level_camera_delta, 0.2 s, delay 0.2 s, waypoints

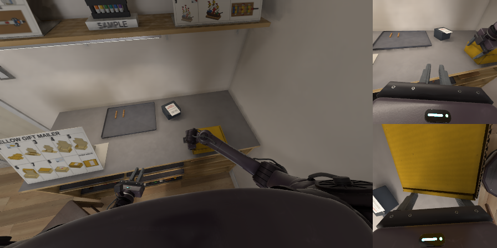R 21 754 394, -6 93 37, 15 37 -92, 90. L -242 666 177, 10 37 92, 99 0 -11, 21. Base. Head -9 54. Camera 1606, 0 81 58, 100 0 0

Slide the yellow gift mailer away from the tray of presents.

R555499513500501499500 L500500500500500500500 B500500500 E499499
